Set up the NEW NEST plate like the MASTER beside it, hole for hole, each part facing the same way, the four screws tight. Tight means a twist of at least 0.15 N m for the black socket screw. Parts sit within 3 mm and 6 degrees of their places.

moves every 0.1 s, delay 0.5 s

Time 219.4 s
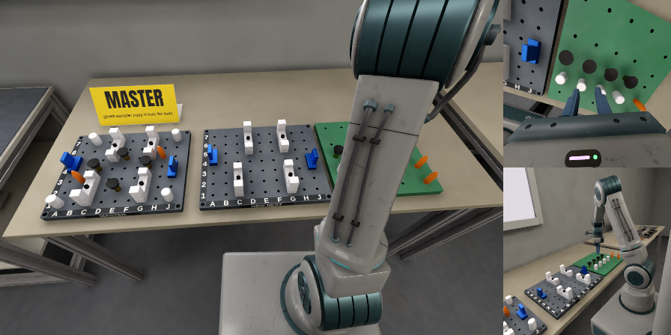C555 R591635362500600500584500554028e539532307 E499554

R533513499500491499500
R520517500500495499500
R510516500
R504511500
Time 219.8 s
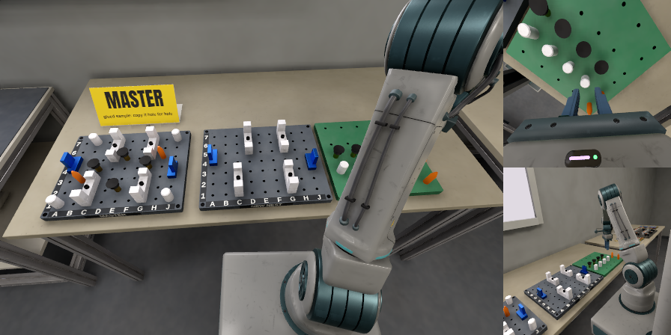C555 R619635360499600500557501582028e554538315 E499554

R500506500501500500500
hold
hold
R500499500
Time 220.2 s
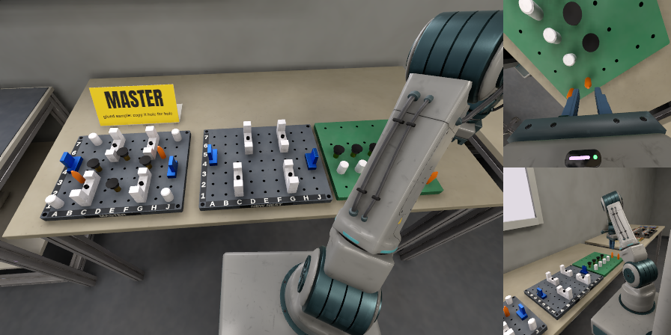C555 R634640360500600499544501590028e565545319 E499554

hold
hold
R500505500
R500511500
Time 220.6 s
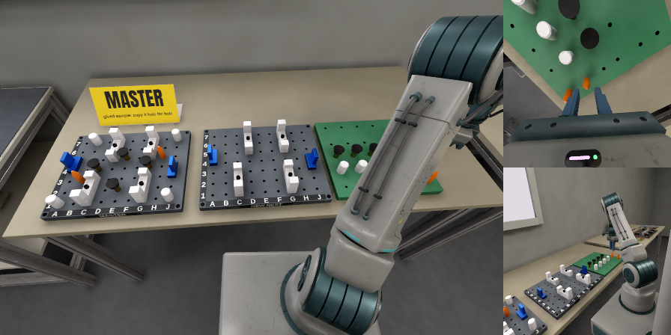C555 R635643360500600500544500590028e567546320 E499554

R500518500
R500522499
R500524499
R500523500
R500516501
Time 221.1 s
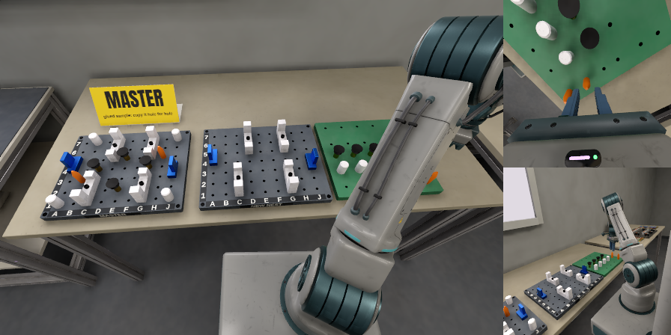C555 R635644360500600500544500590028e567546320 E499554

R500509500
hold
R500501500500500500472
hold
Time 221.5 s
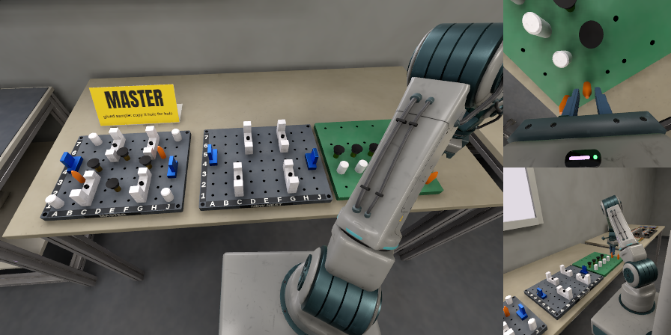C555 R635655360500600500544500590028e570550323 E499554

hold
hold
R500498500
R500488500e494496499
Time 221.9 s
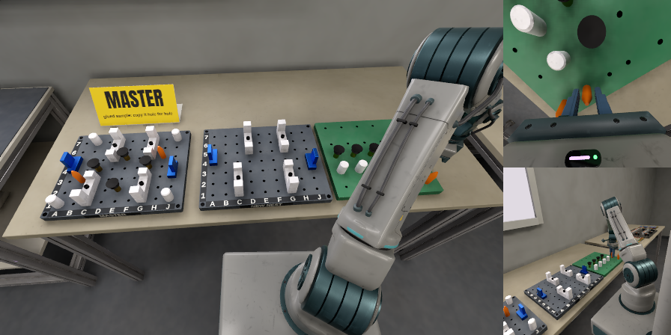C555 R635657359500600500544500590028e570551323 E499554

R499476500
R492463501
R482457503
R463463506
R446475510
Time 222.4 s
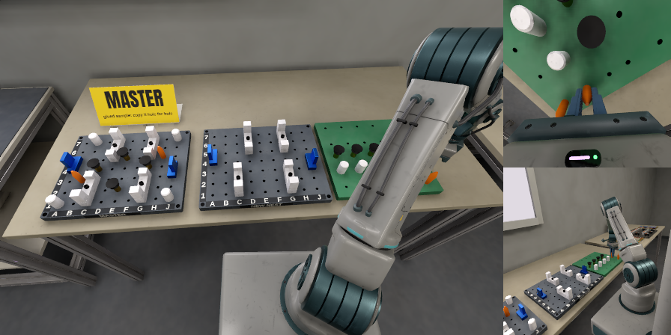C555 R635657359500600500544500590017e570551323 E499554

R436487512e461481486
R434494512e463484487
R433498512
R433500512
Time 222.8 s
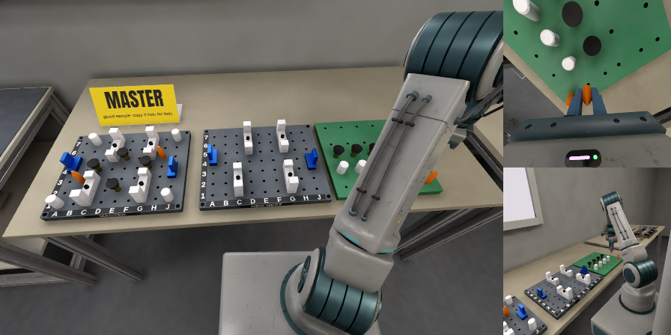C555 R630641361500600500544499590017e564545319 E499554

R433500512
R433500512
R434500512
R434501512e476498494
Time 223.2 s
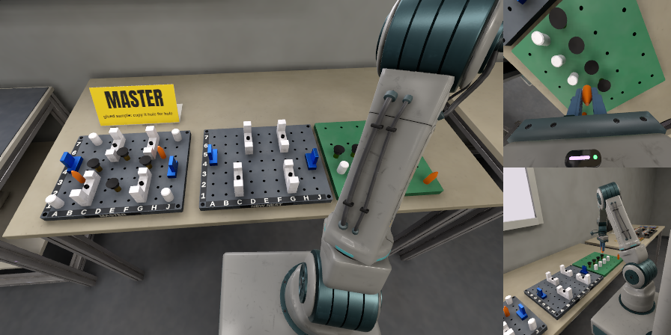C555 R603636365500600500544499590017e549536312 E499554

R434504512
R436507512
R445515510
R456523508
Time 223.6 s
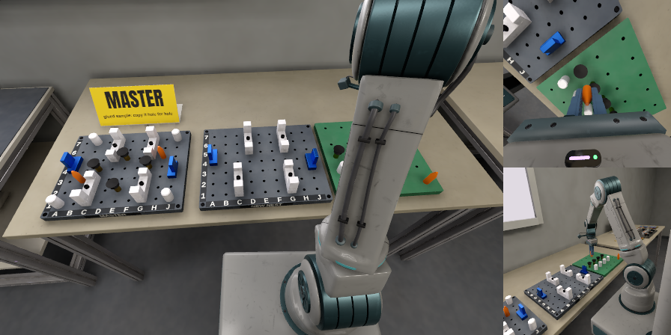C555 R575636371501600500544499590017e537531306 E499554

R472528505
R487528503500500501500
R496522501
R500514500
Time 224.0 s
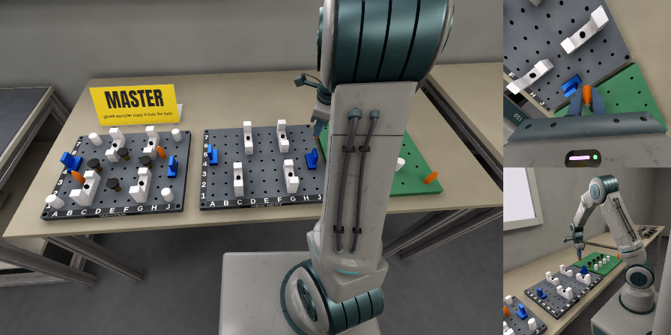C555 R547638376501600500544499590017e528531304 E499554

R500507500
R500502500
hold
hold
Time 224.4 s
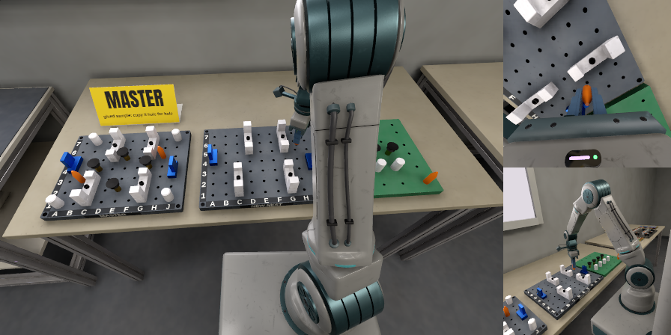C555 R537650378500600500544500590017e522535310 E499554

hold
hold
hold
R501501500
